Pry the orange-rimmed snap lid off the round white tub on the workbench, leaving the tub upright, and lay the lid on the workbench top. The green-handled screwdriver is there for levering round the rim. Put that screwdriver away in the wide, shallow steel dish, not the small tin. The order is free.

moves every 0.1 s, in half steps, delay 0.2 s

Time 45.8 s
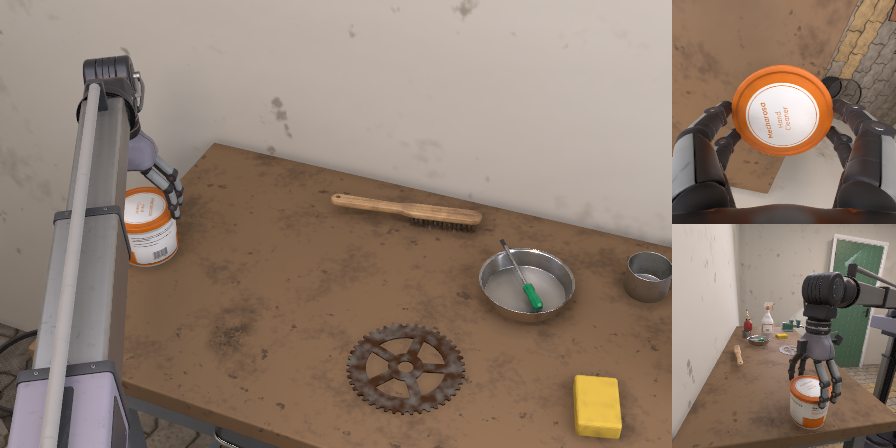C540 R404744556501600499400501506109t519435648i518560647m482558648r482439647e407682532

hold
R498494499
R498482499e500482500
R498470499e500470500
R500468500e502468501
R502478501e502478501
hold
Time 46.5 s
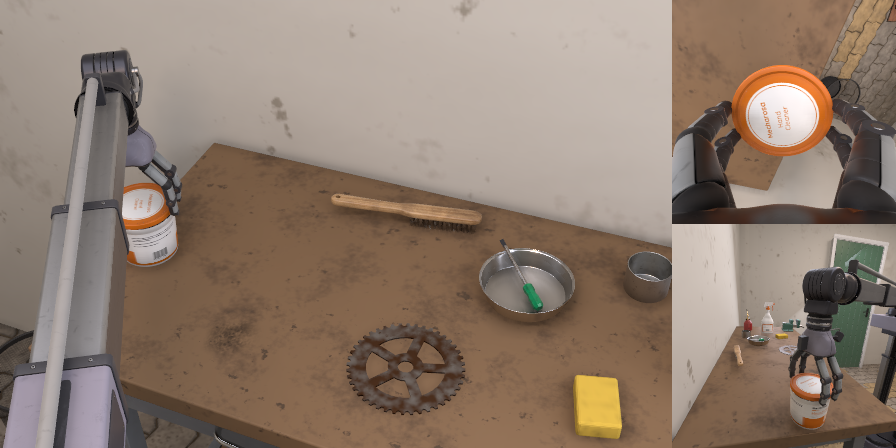C540 R404739556501600499400501506109t519435648i518560647m482558648r482439647e407677531

hold
R504502498
R518500490
R538500482
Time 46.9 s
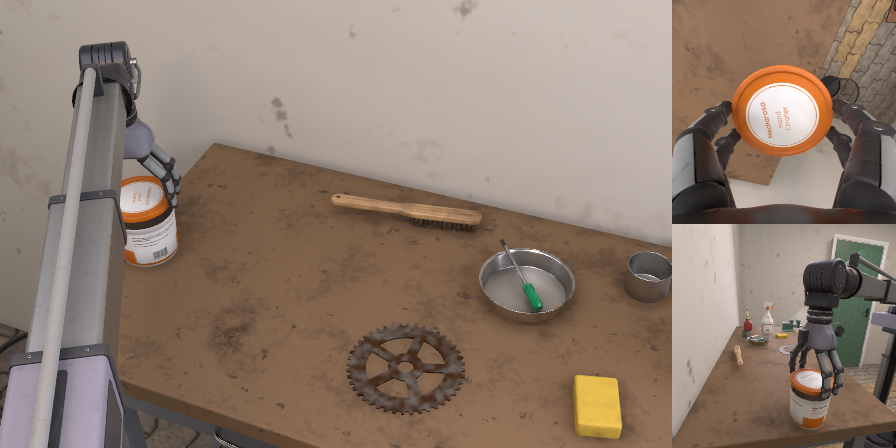C540 R404738556501600499400501506109t519435648i518560647m482558648r482439647e407676531

R555500474
R564500468
R567500467
R570500469
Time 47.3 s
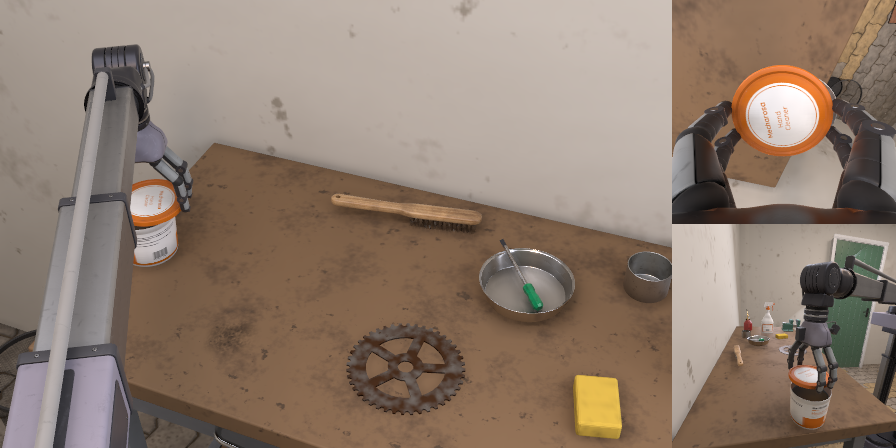C540 R412738552501600500400501506109t519435648i518560647m482558648r482439647e416676526

R570500469
R570500469
R571500468
R570500469
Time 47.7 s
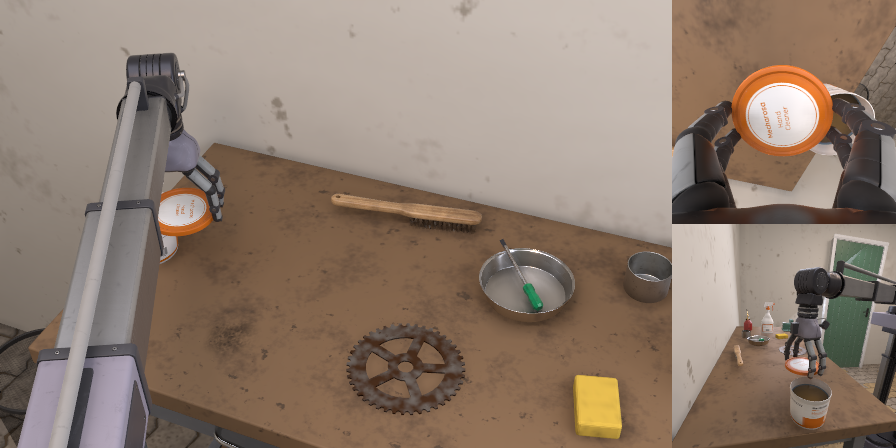C540 R427738545501600500400501506109t519435648i518560647m482558648r482439647e429676519

R563500469
R556500472
R540500483
R525500490
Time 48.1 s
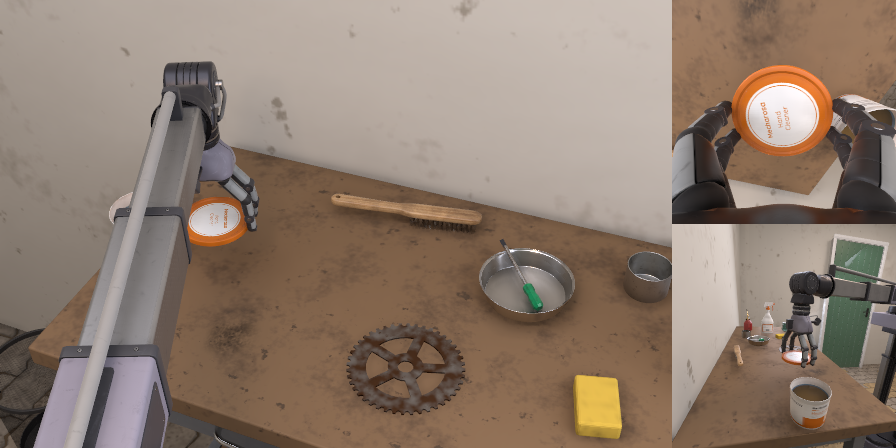C540 R441738538501600500400501506109t519435648i518560647m482558648r482439647e441676513

R512500496
hold
hold
hold
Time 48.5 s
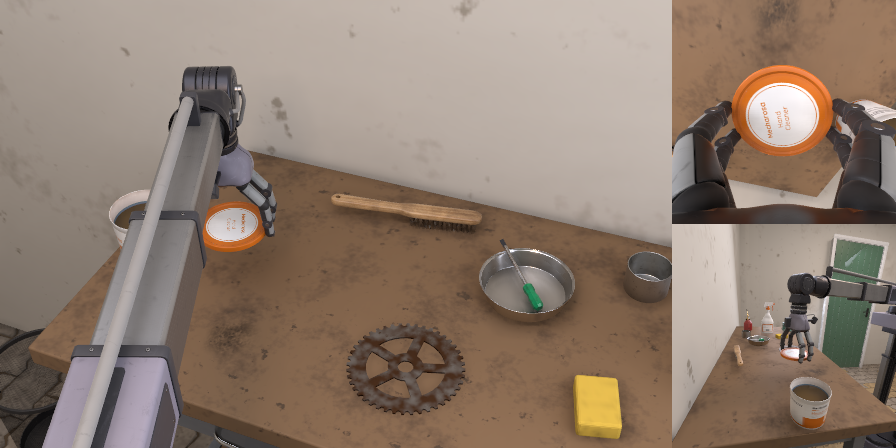C540 R446738536501600500400501506109t519435648i518560647m482558648r482439647e444676512

R500504500
R500514500e500516500
R500532500e500530500
R500548500e500542500
R500558500e500546500
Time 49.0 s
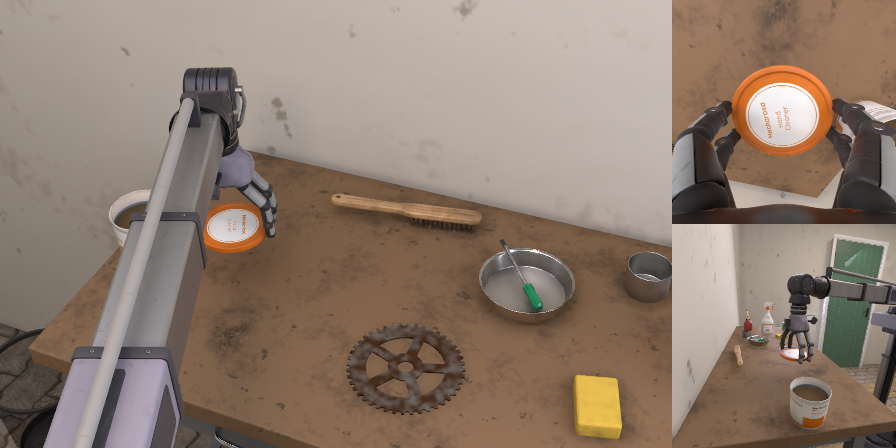C540 R446739536501600500400501506109t519435648i518560647m482558648r482439647e444679512

R500560500e500546500
R500560500e500546500
R500560500e500546500
R500558500e500546500
